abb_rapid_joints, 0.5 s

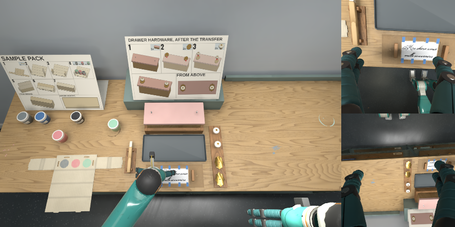R joints 163 40 -71 75 131 -114 -6, 374 21 362, 0 0 -100, 0 100 0, 126, tips 0 -74 146, 12 72 147, -12 72 147. L joints 122 100 -74 106 -80 87 -54, 524 373 132, 25 0 -97, 0 -100 0, 126, tips 0 74 146, 12 -72 147, -12 -72 147. Torso joints 333. Base. Camera 408 309 956, 42 0 -91, 0 -100 0
T_ROB_R: MoveAbsJ [162.8,39.9,-70.8,75.1,130.6,-114.5,-6.2], vmax, fine, tool0;
T_ROB_R: g_MoveTo 126.1;
T_ROB_R: Set_thumb [0.0,-73.6,145.8];
T_ROB_R: Set_index [11.5,72.3,146.9];
T_ROB_R: Set_middle [-11.5,72.3,146.9];
T_ROB_L: MoveAbsJ [122.3,99.9,-74.5,106.3,-80.1,87.3,-54.4], vmax, fine, tool0;
T_ROB_L: g_MoveTo 126.1;
T_ROB_L: Set_thumb [0.0,73.6,145.7];
T_ROB_L: Set_index [11.5,-72.4,146.8];
T_ROB_L: Set_middle [-11.5,-72.4,146.8];
Set_torso [332.9];
Set_base [0.0,0.0,0.0];

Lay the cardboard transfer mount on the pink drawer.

T_ROB_R: MoveAbsJ [158.3,31.3,-75.2,73.0,120.6,-105.3,-8.2], vmax, fine, tool0;
T_ROB_R: g_MoveTo 90.5;
T_ROB_R: Set_thumb [0.0,-56.5,145.8];
T_ROB_R: Set_index [11.5,49.7,146.9];
T_ROB_R: Set_middle [-11.5,49.7,146.9];
T_ROB_L: MoveAbsJ [120.5,100.3,-75.1,107.5,-81.0,84.9,-54.0], vmax, fine, tool0;
T_ROB_L: g_MoveTo 90.3;
T_ROB_L: Set_thumb [0.0,56.5,145.9];
T_ROB_L: Set_index [11.5,-49.4,146.9];
T_ROB_L: Set_middle [-11.5,-49.4,146.9];
